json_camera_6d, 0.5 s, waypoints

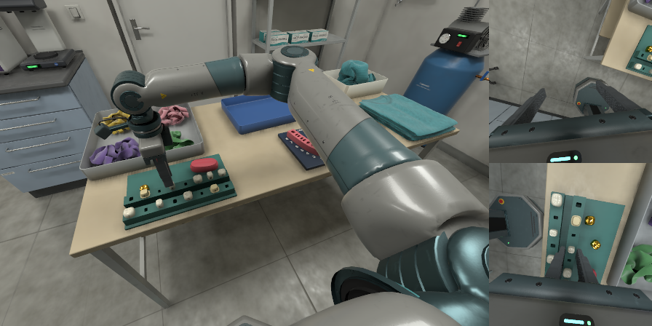R -226 44 579, 0 72 69, -37 -64 67, 29. L -552 136 221, 0 72 69, 68 -50 53, 128. Base. Head -28 44. Camera 517, 0 -72 -69
{"right": {"position": [-0.226, 0.044, 0.579], "rotation": [-0.929, 0.255, -0.268, -0.370, -0.643, 0.670], "gripper": 0.029}, "left": {"position": [-0.552, 0.136, 0.221], "rotation": [-0.731, -0.472, 0.493, 0.683, -0.504, 0.529], "gripper": 0.128}, "base": [0.000, 0.000, 0.000], "head": [-0.481, 0.764]}

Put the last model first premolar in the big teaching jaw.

{"right": {"position": [-0.223, 0.065, 0.604], "rotation": [-0.932, 0.250, -0.262, -0.362, -0.645, 0.673], "gripper": 0.029}, "left": {"position": [-0.552, 0.136, 0.221], "rotation": [-0.731, -0.472, 0.493, 0.683, -0.504, 0.529], "gripper": 0.128}, "base": [0.000, 0.000, 0.000], "head": [-0.480, 0.763]}
